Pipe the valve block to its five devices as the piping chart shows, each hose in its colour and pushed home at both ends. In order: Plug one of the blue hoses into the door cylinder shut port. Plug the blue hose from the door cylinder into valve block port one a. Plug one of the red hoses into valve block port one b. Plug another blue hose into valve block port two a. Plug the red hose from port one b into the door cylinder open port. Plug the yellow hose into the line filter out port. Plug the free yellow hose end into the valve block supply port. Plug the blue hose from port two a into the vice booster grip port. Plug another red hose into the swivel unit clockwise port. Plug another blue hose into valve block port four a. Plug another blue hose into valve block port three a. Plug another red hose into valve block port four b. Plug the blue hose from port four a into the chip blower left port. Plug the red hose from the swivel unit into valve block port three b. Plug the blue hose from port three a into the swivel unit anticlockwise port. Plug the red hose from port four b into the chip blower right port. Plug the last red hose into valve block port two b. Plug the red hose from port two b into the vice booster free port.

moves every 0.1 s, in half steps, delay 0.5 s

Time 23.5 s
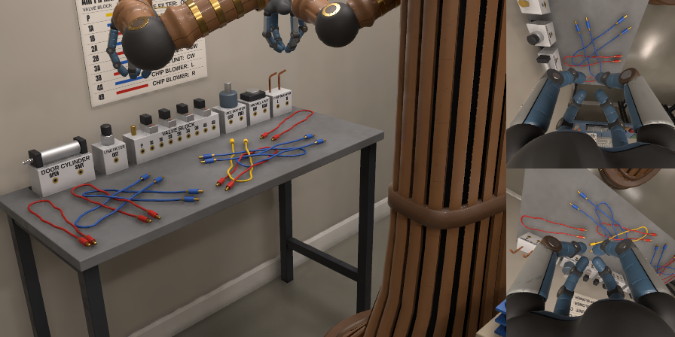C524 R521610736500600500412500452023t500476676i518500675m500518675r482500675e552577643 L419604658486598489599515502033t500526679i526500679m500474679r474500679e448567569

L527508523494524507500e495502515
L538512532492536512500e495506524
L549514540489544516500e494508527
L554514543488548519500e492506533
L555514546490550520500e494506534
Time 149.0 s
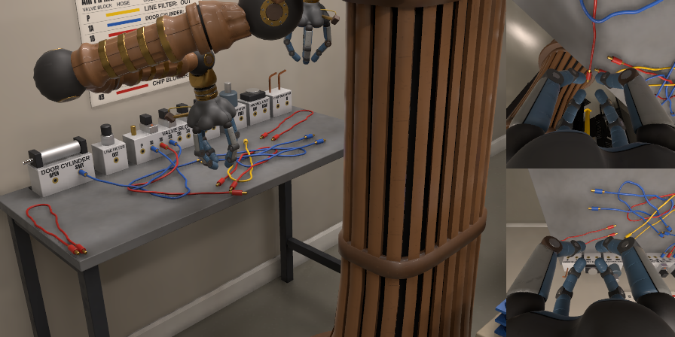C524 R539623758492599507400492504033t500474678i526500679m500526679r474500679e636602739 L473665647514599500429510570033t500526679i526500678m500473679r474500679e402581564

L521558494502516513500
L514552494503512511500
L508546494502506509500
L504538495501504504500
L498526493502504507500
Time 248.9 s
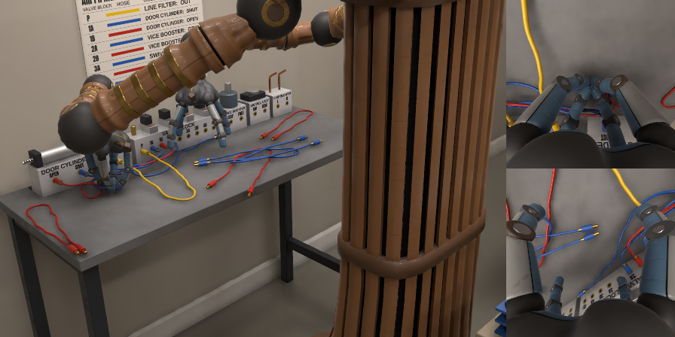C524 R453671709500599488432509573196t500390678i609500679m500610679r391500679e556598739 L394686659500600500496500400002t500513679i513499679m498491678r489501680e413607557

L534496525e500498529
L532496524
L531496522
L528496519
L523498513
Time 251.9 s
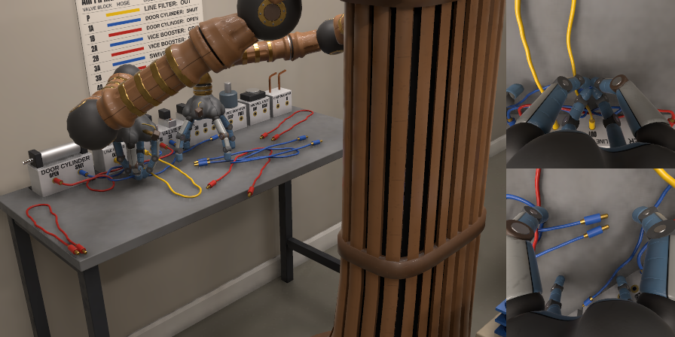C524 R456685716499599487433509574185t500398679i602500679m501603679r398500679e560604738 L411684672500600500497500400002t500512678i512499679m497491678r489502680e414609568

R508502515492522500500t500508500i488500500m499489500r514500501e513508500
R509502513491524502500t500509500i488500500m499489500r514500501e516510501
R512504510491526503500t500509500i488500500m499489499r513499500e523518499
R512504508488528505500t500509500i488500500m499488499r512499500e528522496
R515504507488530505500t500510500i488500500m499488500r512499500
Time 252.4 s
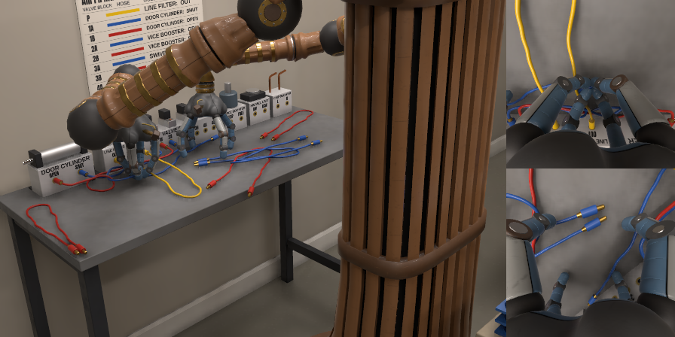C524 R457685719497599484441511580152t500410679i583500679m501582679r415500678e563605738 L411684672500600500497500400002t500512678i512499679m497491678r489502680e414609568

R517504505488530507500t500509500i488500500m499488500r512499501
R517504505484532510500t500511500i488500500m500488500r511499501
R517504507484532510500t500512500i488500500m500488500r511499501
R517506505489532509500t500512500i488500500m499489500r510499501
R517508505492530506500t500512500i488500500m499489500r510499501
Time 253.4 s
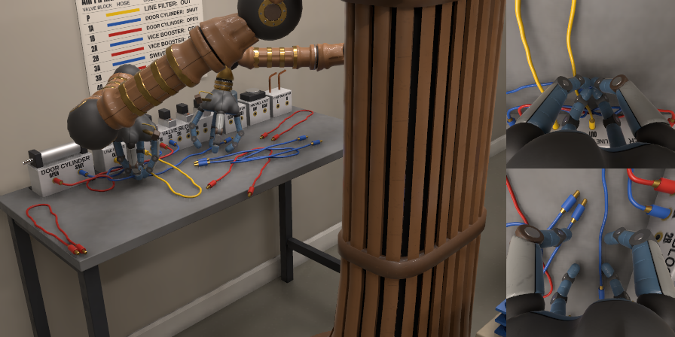C524 R463685725479594474487523596083t500442679i546500679m501545678r454501678e581616736 L411684672500600500497500400002t500512678i512499679m497491678r489502680e414609568

R511502493500520500500t500512500i496500500m499497500r503500501
R506502495499512502500t500502499i494500498m499495498r503500499
Rt500509495i480500491m499481492r517500493
R502500499t500518490i469500483m499470484r528500485
R502498499500500500500t500523487i467500478m500467478r533500479
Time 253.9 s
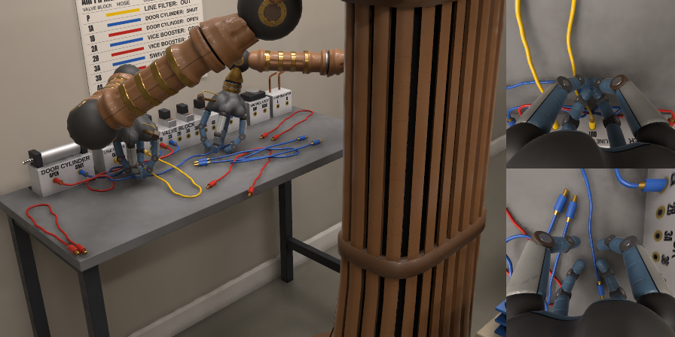C524 R466686725472594479510524596046t500462679i529500679m501528679r471500678e589621734 L411684672500600500497500400002t500512678i512499679m497491678r489502680e414609568

Rt500515492i478501485m499476484r524502484
Rt500489506i510502506m498509505r492503505
Rt500492505i503502503m497503503r498504503
Rt500497503i497502499m497497499r504504499
Rt500497503i514501504m498513504r489502504
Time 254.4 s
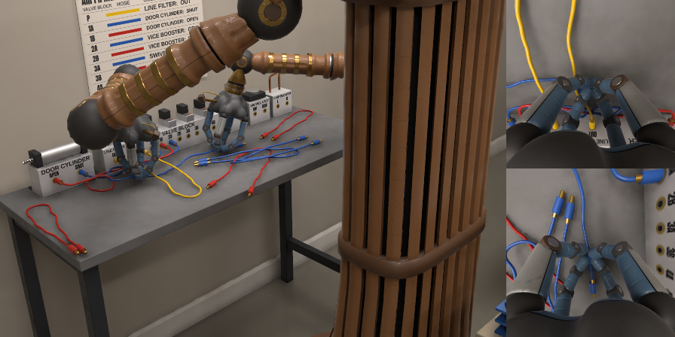C524 R466686724470594481517525595010t500481672i509499671m502511672r486497672e592624732 L411684672500600500497500400002t500512678i512499679m497491678r489502680e414609568

Rt500497503i515500505m498516505r487501505
Ri514500505m498517505r486501505
Rm500505501r496500501
Ri502500501m500502501
Rt500498500i503500500m500503501r496500501
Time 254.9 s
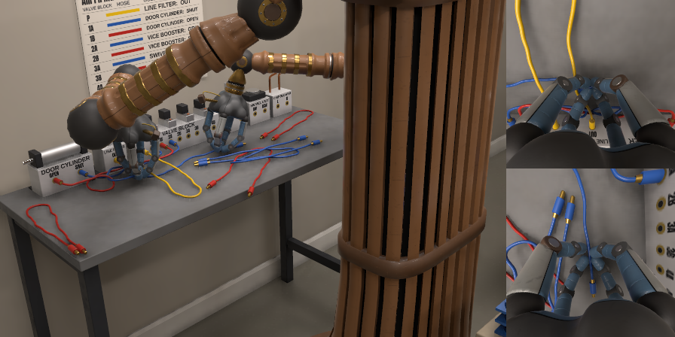C524 R466686724470594481517525595017t500478676i511500674m501514675r484499675e592624732 L411684672500600500497500400002t500512678i512499679m497491678r489502680e414609568

Rt500496500i504500500m500506501r493500501
R502502499r492501501
Rm500507501r492501501
R504502501501500498500
R504502501504498493500r494501502
R504504501508496486500m500505502
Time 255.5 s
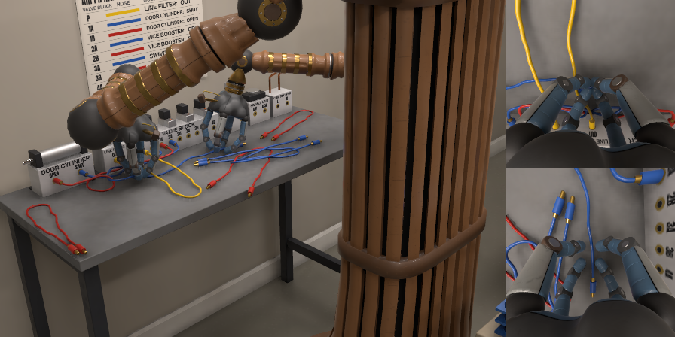C524 R466686724470594481517525595035t500472679i528500679m500527678r473500679e592624732 L411684672500600500497500400002t500512678i512499679m497491678r489502680e414609568

R504504499512494481500
R506504500515494479500m499504502r496501502
R510506503515494479500
R515506507515496479500m498503502r497501502e458468515
R518506510514498481500
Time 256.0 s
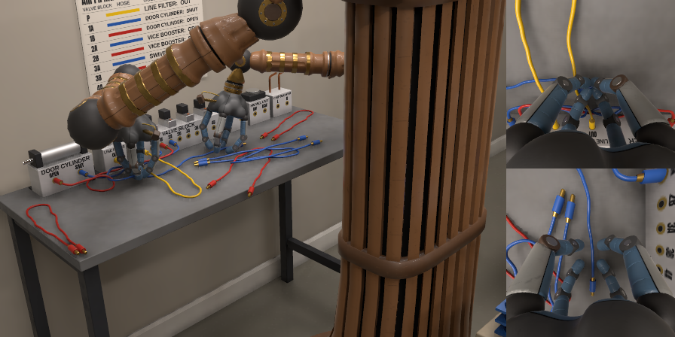C524 R467686724474595483517522596042t500470679i530500679m501531678r468500678e591623732 L411684672500600500497500400002t500512678i512499679m497491678r489502680e414609568

R519504514513498483500m498502502
R523506513508498488500r498502502
R525504516
R526504516m499502501r499501501
R526504516
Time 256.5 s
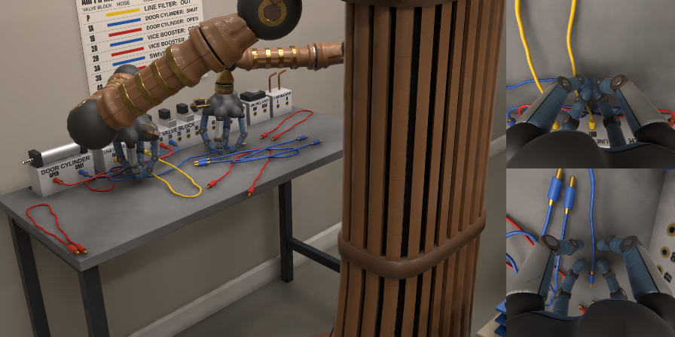C524 R469687726493600495515506599043t500469679i530500679m500532679r467500679e580615737 L411684672500600500497500400002t500512678i512499679m497491678r489502680e414609568

R518504510
Rm499501501r498501501
Rm499501500
hold
R504504501
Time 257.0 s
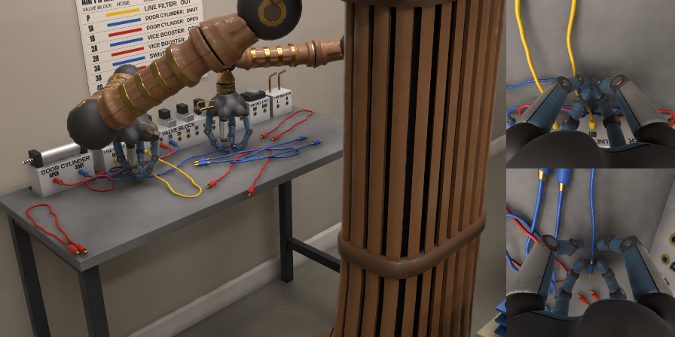C524 R475687730500600500514500599043t500469679i530500679m500531679r469500679e579612738 L411684672500600500497500400002t500512678i512499679m497491678r489502680e414609568

R505506504500502500500r498501501
R505506506500506500500r498501501
R506506508500506500500r498502501e499500502
R506508508500506500500i501501500e501498502
R507508506m500501501
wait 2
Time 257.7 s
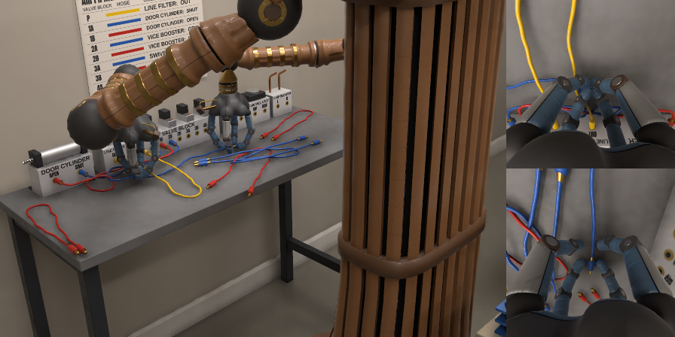C524 R476687731500600500514500599042t500469679i530500679m499531679r469499679e580612738 L411684672500600500497500400002t500512678i512499679m497491678r489502680e414609568

Ri501500500m500502501
Rt500502500i499500500m500499500r501502500
Rt500505500i496500500m500496500r505501500
hold
Rt500504500i496500500m500496500r505500500
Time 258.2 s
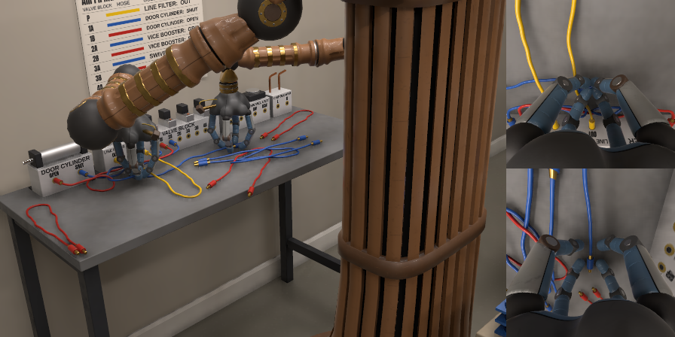C524 R477687732500600500518500598041t500469679i530500679m500530679r470499679e581612739 L411684672500600500497500400002t500512678i512499679m497491678r489502680e414609568

Rt500504500i496500500m500496500r505500500
Rt500504500i496500500m500496500r504500500
Rt500504500i496500500m500496500r504500500
Rt500504500i496500500m500496500r504500500
Rt500504500i496500500m500501500r499500500
Rt500504500i496500500
Rt500504500i496500500
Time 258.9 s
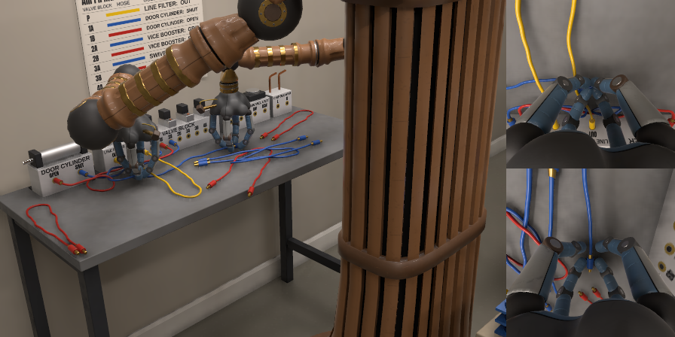C524 R477688733500600500518500598030t500476678i525500678m500525678r476500679e581612739 L411684672500600500497500400002t500512678i512499679m497491678r489502680e414609568

Rt500504501i496500501
Rt500504501i496500501
Rt500504500i495499500
R504508499500500500500t500506499i494499499
R504500499t500506499i498499499
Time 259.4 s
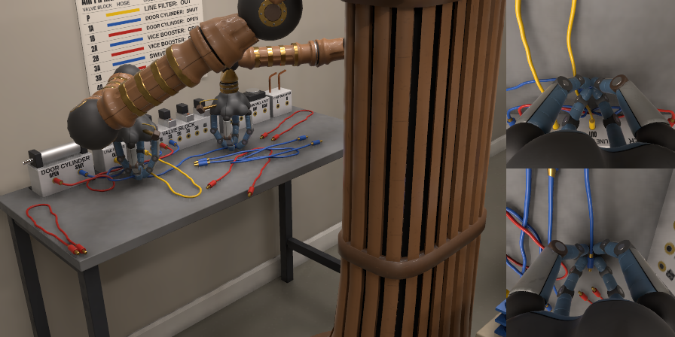C524 R477688733500600500518500598021t500483678i519500678m500523678r478500678e581612739 L411684672500600500497500400002t500512678i512499679m497491678r489502680e414609568

R504490499t500507499
R506478502t500511493i484498491m500488494r512500494
R510466503t500520486i470497481m500473485r526500485
R511466505t500517488i472496483m500477487r523500487
R509474505t500513492i478496488m498485492r514502493
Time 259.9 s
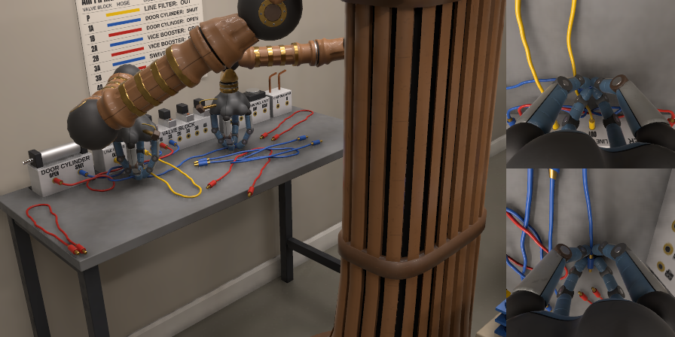C524 R476687733499600500518500598017t500487680i516501680m500524678r477500678e581612739 L411684672500600500497500400002t500512678i512499679m497491678r489502680e414609568

R508486502t500511493i480496489m498492495r509501495
hold
R502498501
Rm498491495
hold
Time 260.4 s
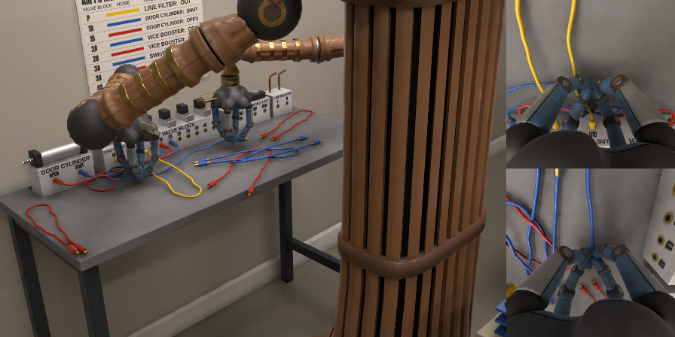C524 R478681733500600500518500598001t500493678i513504678m502513674r488499674e583610740 L411684672500600500497500400002t500512678i512499679m497491678r489502680e414609568

hold
Li462501470m503536470r541498467
Lt500481486i471501478m503527478r531498476
Lt500498495i493501492m503504493r508498491
Lt500511500i511501499m503486500r488498498
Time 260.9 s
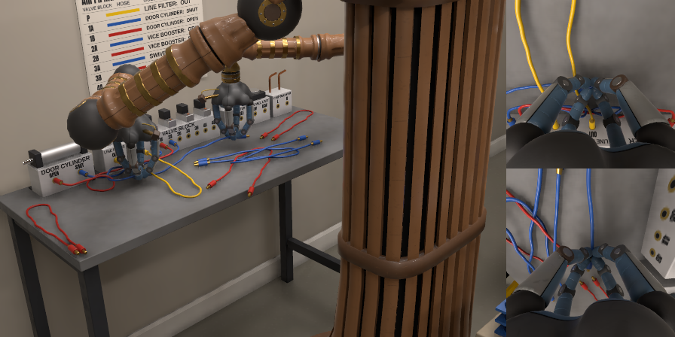C524 R478680734500600500518500598002t500492678i513504678m502514674r487498674e583610741 L411684672500600500497500400002t500512678i512499679m497491678r489502680e414609568

Lt500513501i514501501m503483502r485499500
Lt500513503i516501503m505481504r484499502
Li508500502m505483503r492500502
Lt500501500i502500501m504487503r498500501
Lt500498499i499500500m504490502
Lm504492503r501500500
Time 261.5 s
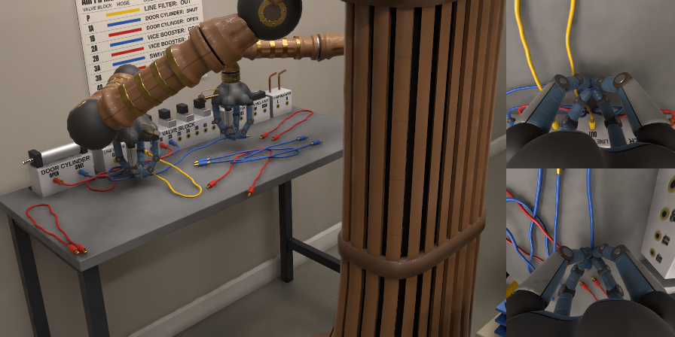C524 R478680734500600500518500598002t500492678i513504678m502514674r487498674e583610741 L411684672500600500496500400008t500516677i514500676m496489676r486501677e414609568

Lt500499500i499500500
Lm503495503
Ri480496489 Lm503496502
L501486498m503497502
L497470495m503498502
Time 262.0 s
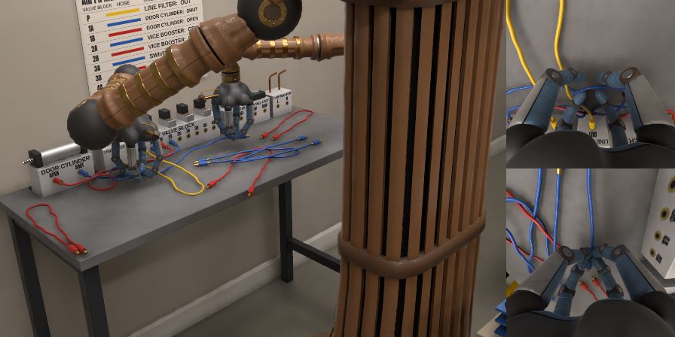C524 R478680734500600500518500598002t500492678i513504678m502514674r487498674e583610741 L411684672500600500497500400037t500527679i527500679m500471678r473500679e414609568

L494454492
L492444491m502499501e484472499
L489436486m501500500e483466495
L484432478t500499500m498503499e485470487
R508498500 L480436469502500501500t500498500m497504498e487474473
R516496503500498500500 L479444460503500503500t500499500
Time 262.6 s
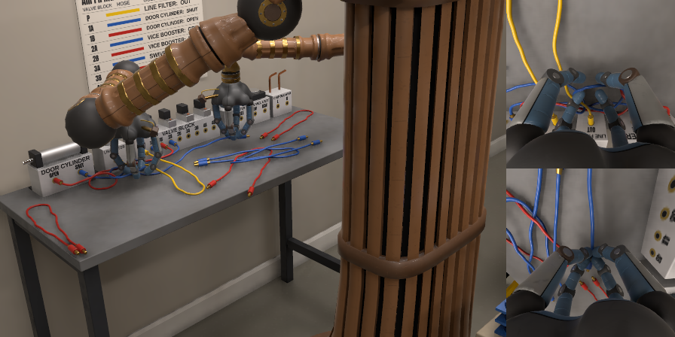C524 R478680734500600500518500598002t500492678i513504678m502514674r487498674e583610741 L410680671500600500496500400037t500527679i526500679m501470680r473500679e413608567

R524494505 L482452461503500503500m499502499
R529494509500496500500e521494506 L485460466501500502500
R532494512500496500500e525492507 L489472476501500502500
R532494512500496500500e525494506 L493480483
R533496510500496500500e526498504 L497488491
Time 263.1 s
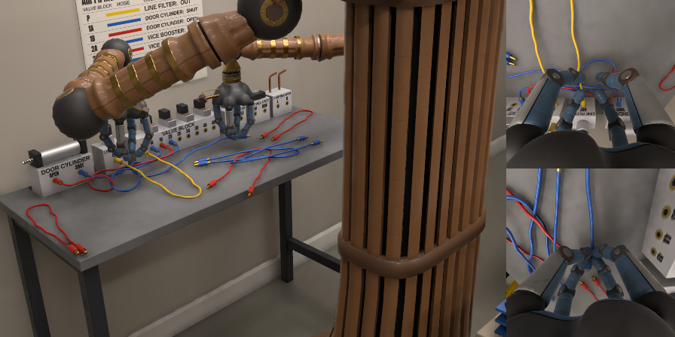C524 R479680734500600500518500598002t500492678i513504678m502514674r487498674e583610741 L406663666499600502496501400034t500526679i526500679m500472679r473500679e409601562

R533496508500496500500e526498504
R533494510500496500500r509502495
R528494511498496499500t500513492i478496487m498489494r511502494
R523494507t500516490i475496484m498486491r515502491
R517496505501498498500t500519488i471496481m498482488r518502488
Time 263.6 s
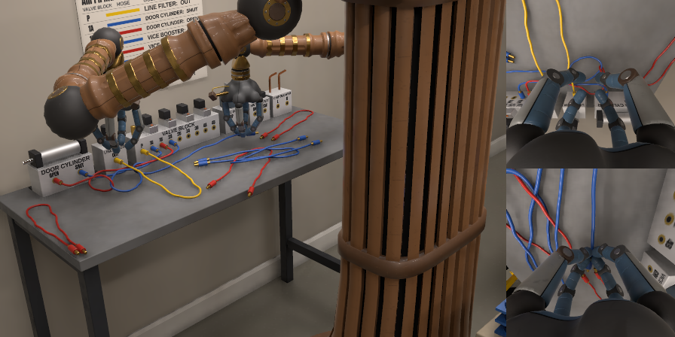C524 R487678737500600500514500599002t500492678i513504678m502514674r487498674e591609742 L402655659497600504496504400033t500526679i526500679m500473679r473500679e408597552

R511498503t500522485i468496477m498479485r521502485
Rt500524483i464496474m498476482r524502482
Rt500526481i461496470m498473479r528502479
hold
R505498504
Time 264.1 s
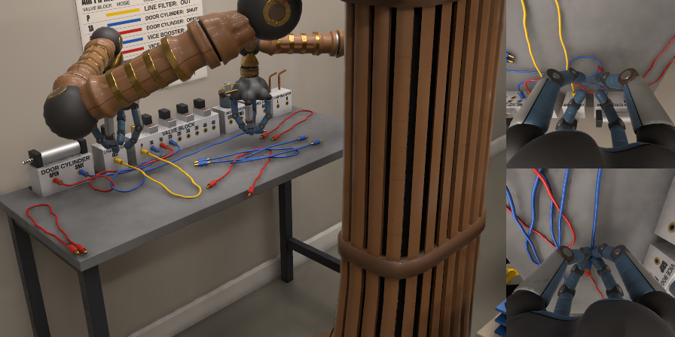C524 R493677738499600499511501599002t500492678i513504678m502513674r488498674e598609743 L401655658497600503496503400033t500526679i526500679m500473679r473500679e408597552

R510498509500498500500m498474480
R515498513
R521498519500496500500
R528498525500494500500
R531500528
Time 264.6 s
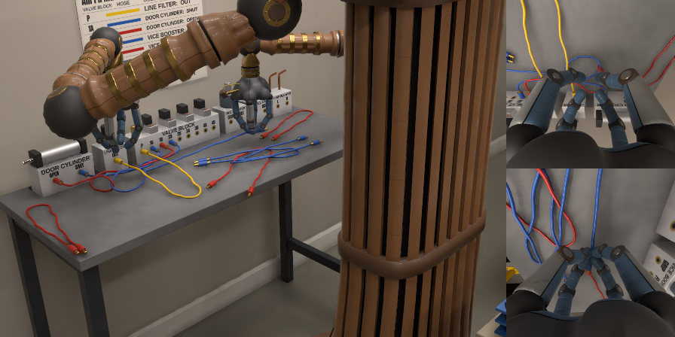C524 R494677739500600500510500599000t500493678i512504678m502512674r489498674e599608743 L401655658497600503496503400033t500526679i526500679m500473679r473500679e408597552

R530500526502496501500e519488506 L504498499
R525500522502496499500
R521498519501496498500
R515498513
hold
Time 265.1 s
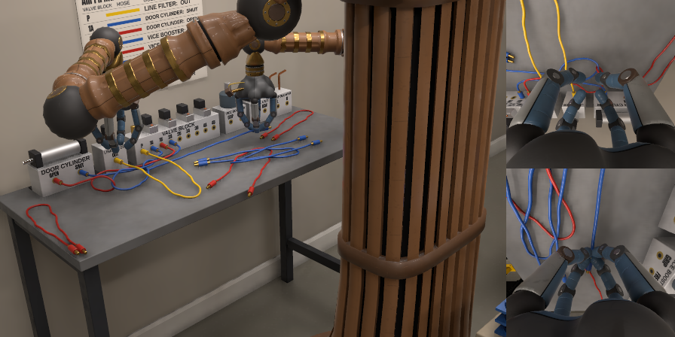C524 R498677742499600499507501600000t500492678i512504678m502512674r489498674e602608743 L401655658497600503496503400033t500526679i526500679m500473679r473500679e408597552

hold
hold
R514496510
R518496516
R525498522
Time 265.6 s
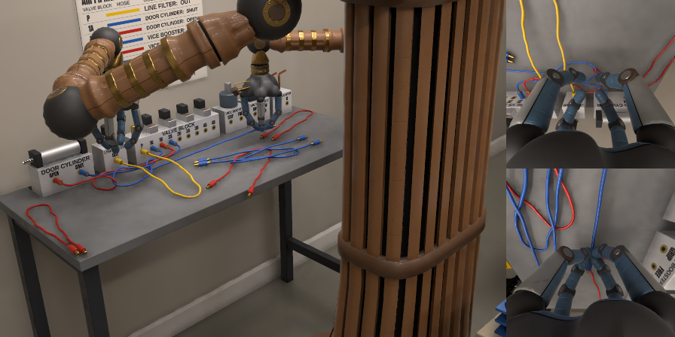C524 R501677746500600499503501600000t500492678i512504678m502512674r489498674e606606744 L401655658497600503496503400033t500526679i526500679m500473679r473500679e408597552

R528498525
R527498523
R523498520
R516498515
hold
hold
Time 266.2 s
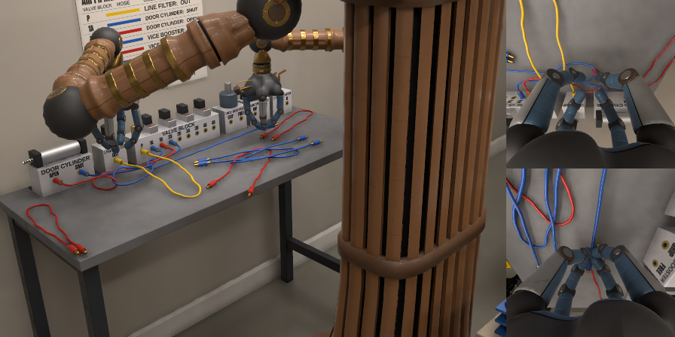C524 R503677748500600499503501600000t500492678i512504678m502512674r489498674e609606744 L401655658497600503496503400033t500526679i526500679m500473679r473500679e408597552

hold
R508498507505492497500
R505496504508480494500
R500494500511468491500e471466520
R496494499514458489500
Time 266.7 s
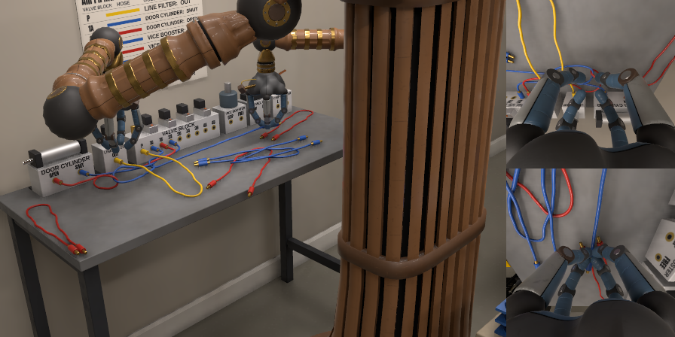C524 R506677750499600499503501600000t500492678i512504678m502512674r489498674e611606743 L401655658497600503496503400033t500526679i526500679m500473679r473500679e408597552

R494494498513452491500
R493494496512450493500
R493494496514450494500e478466516
R493494494512450495500e483464516
R493494494509448497500e490468514
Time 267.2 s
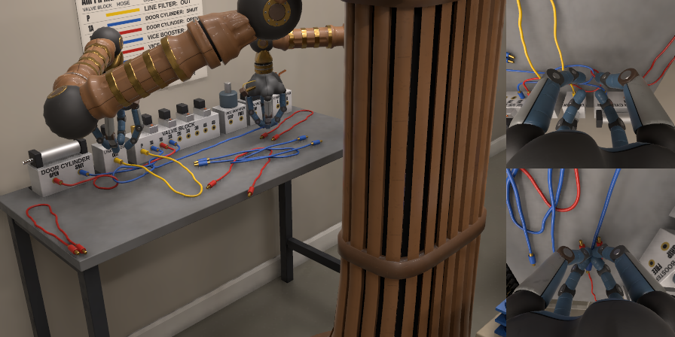C524 R506677750503600506484495599000t500493678i512504678m502512674r489498674e609602746 L402655658497600503496503400033t500526679i526500679m500473679r473500679e408597552

R492496493508448500500e497472511
R492498493504448501500e502476509
R491496495502446501500e503472509
R491498495500446500500
R489500497498448499500
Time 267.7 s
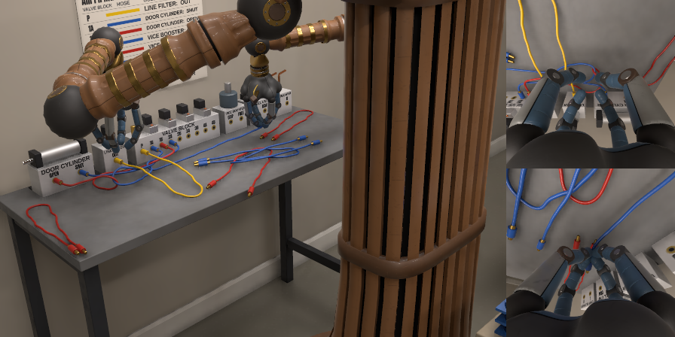C524 R503676749503598519441487580000t500493678i512505678m502512674r489498674e603593750 L402655658497600503496503400033t500526679i526500679m500473679r473500679e408597552

R485500502496452499500
R479502508495454496500
R472504517491460495500e469478507
R466508523490466493500e457482506
R465510531490478493500e451492502
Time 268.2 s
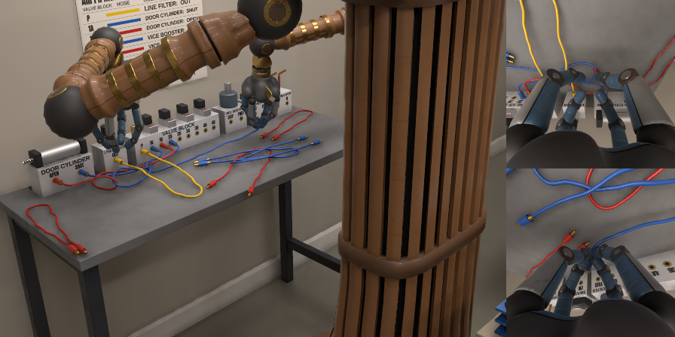C524 R499675747493598520410485541000t500493678i512505678m501512674r489498674e605586753 L402655658497600503496503400033t500526679i526500679m500473679r473500679e408597552

R464510535490488493500e442498499
R472506529492494493500
R481504521495498496500
R491502510499500498500
Rt500523483i465495474m499476483r523502483
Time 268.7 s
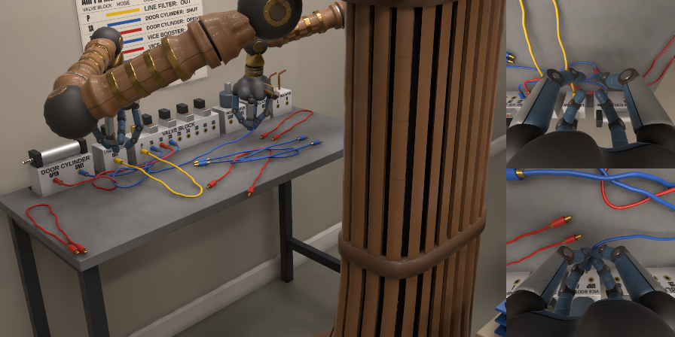C524 R492678751492599510401491506000t500492678i512505678m501513674r489498674e599581754 L402655658497600503496503400033t500526679i526500679m500473679r473500679e408597552

Rt500526481i462495471m499473480r527502480
hold
R504498501499498502500
R502494507499488502500
R500490513500480500500t500524483i465495474m499476483r524502483
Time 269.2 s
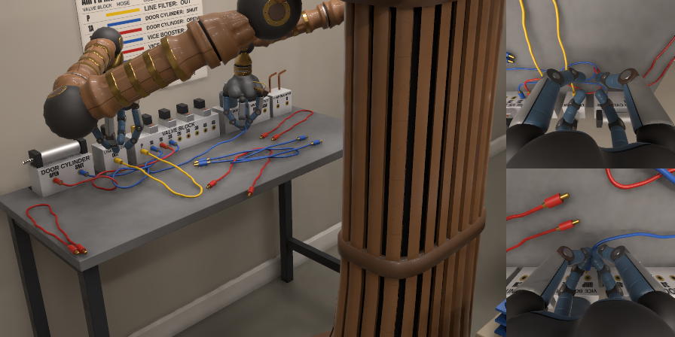C524 R486680756497600503400497503001t500492678i512505678m501513674r489498674e589581754 L402655658497600503496503400033t500526679i526500679m500473679r473500679e408597552

R498490514500482500500t500521485i468495477m499479485r521502485
R495494509500488500500t500516490i475494485m499486492r513502492
R494500507t500513492i479494488m499490494r510502494
R496502507t500516489i475494484m499486491r514502491
R498504506t500520487i471495480m499482488r518502488
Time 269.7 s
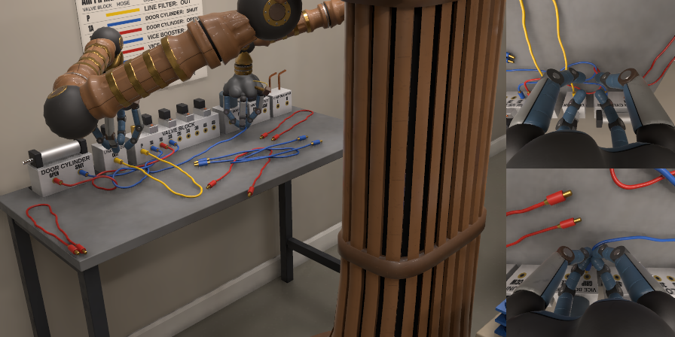C524 R486679758496600503400496498001t500492678i512506678m501513674r489498674e590580754 L402655658497600503496503400033t500526679i526500679m500473679r473500679e408597552

R498504506t500522485i468495477m499478485r521502485
R496504505t500524483i465494474m499475482r524502483
R497502503t500527480i461494470m499472479r527502479
R499500504502498501500
R501498504
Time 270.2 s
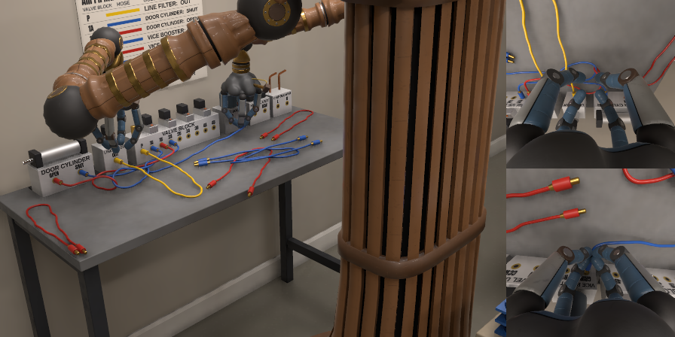C524 R484679760496600503401496490002t500492678i512506678m501513674r488498674e588580754 L402655658497600503496503400033t500526679i526500679m500473679r473500679e408597552

R500498506
R500496508500500500500
hold
hold
hold
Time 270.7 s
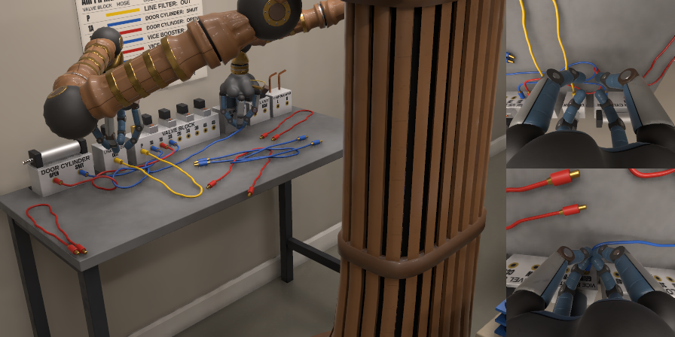C524 R483680761496600503401496490001t500492678i512506678m501513674r489498674e587580754 L402655658497600503496503400033t500526679i526500679m500473679r473500679e408597552

hold
R507500506511500514500e524500503
R510500507520500523500
R508496507517500520500
R500496508507500511500t500524482i464494473m499475482r524502482
R495496511t500521486i469494478m499480486r519502487
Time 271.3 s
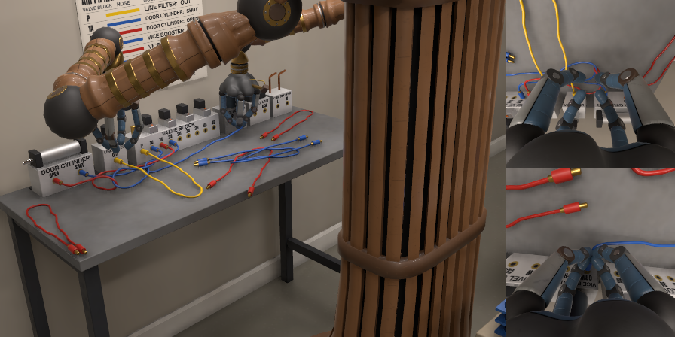C524 R482680762496600503401496490001t500492678i512506678m501513674r489498674e586580754 L402655658497600503496503400033t500526679i526500679m500473679r473500679e408597552

R494496513t500517489i474494483m499485490r514502491
R493494515t500513492i479494488m498490494r509502495
R493492515t500510495i485495492m498495498r504502498
R493494515t500506497i490495495m499501500r499502501
R494496513
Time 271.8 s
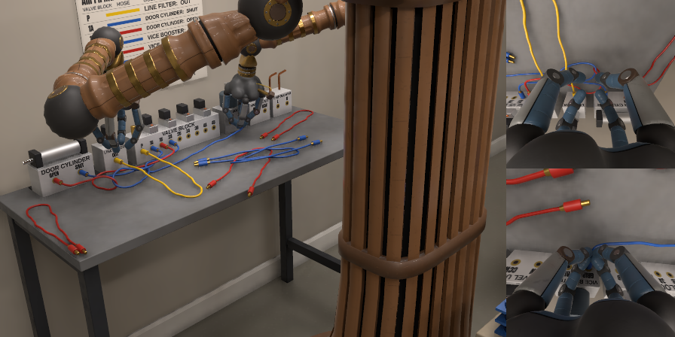C524 R483680763484598513402486489001t500492678i512506678m501513674r489498674e594581754 L402655658497600503496503400033t500526679i526500679m500473679r473500679e408597552

R495496511t500508496i488494494m498498499r501502500
Rt500509495i487495493m498497499r503503499
Rt500510494i485495492m498496498r504503498
Rt500511493i484495491m498495497r505503497
Rt500511494i484496491
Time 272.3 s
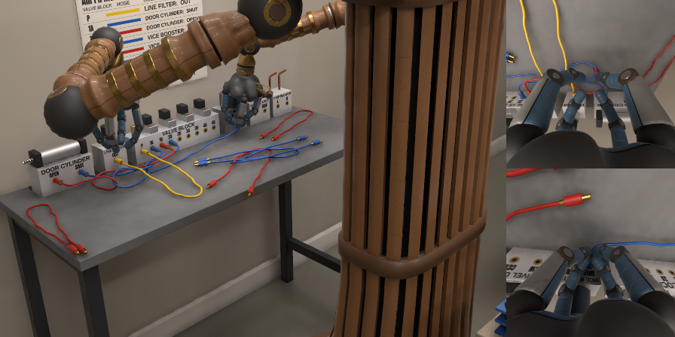C524 R482680765484598512402486489004t500491679i513506679m502514675r488498675e593581754 L402655658497600503496503400033t500526679i526500679m500473679r473500679e408597552

R501496504t500505496i491496494m498499499r501503499
R504496499t500491499i503496497m498506502r493503502
R504498499t500489499i512496499m498511504r488503504
R505494497t500484501i513496500m498512504r487503504
R511476493499500498500t500490500i513494501m498510503r487503504
R517458484494498492500t500495500i512493502m500504501r487504504e496472507
R529454473488490484500i509492503r491503503e487462509
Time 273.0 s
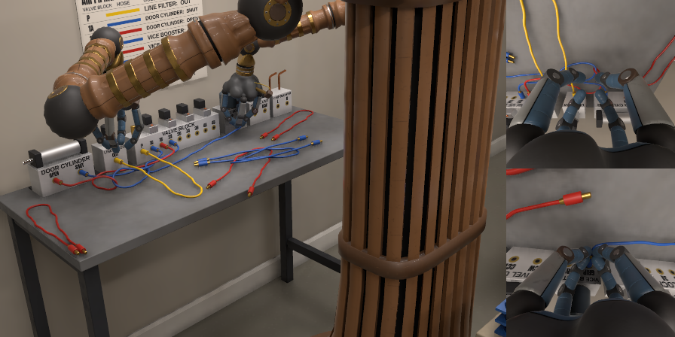C524 R482679765484598512402486489005t500490679i513505680m502514675r487497675e593581754 L402655658497600503496503400033t500526679i526500679m500473679r473500679e408597552

R540458464482478478500i511490504m500499500r499500500e488464507
R544466465486458483500i508492504r503499499e498470506
R540480477494444492500i498501500r504499499e509478505
R539490487497438495500i495503499e518484503
R537492494498436499500i496503499e527488502
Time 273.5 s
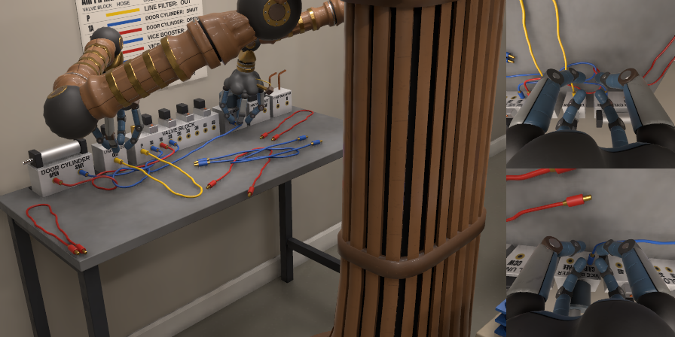C524 R484674763487599511401488488034t500473679i521507675m500527679r471501679e594576756 L402655659497600503496503400033t500526679i526500679m500473679r473500679e408597552

R533492493499436502500e531490501
R533494493501438504500e531488501
R532494491499438504500
R533492493499436504500
R533494495498436506500
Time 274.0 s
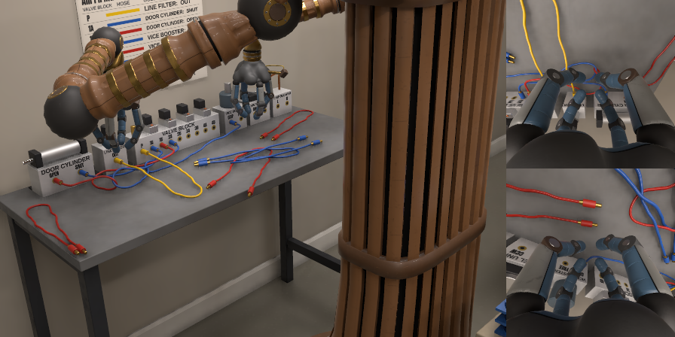C524 R494668757496600502413497451034t500473679i529498679m500526679r473500679e598570757 L402655658497600503496503400033t500526679i526500679m500473679r473500679e408597552

R533496493496436505500e528494498
R533496493497438503500e521492498
R529494494497442503500e515494498
R525494495497450503500
R520496496498458501500
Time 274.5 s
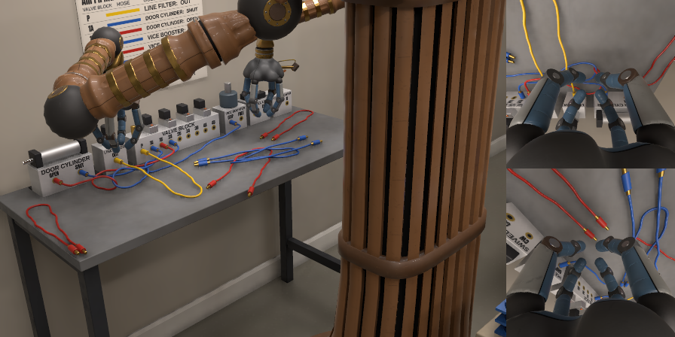C524 R503667755492600498457495410034t500473679i527500679m500526679r473500679e609566757 L402655658497600503496503400033t500526679i526500679m500473679r473500679e408597552

R518496497498468501500
R513496498498478501500
hold
R502500499500498500500
hold
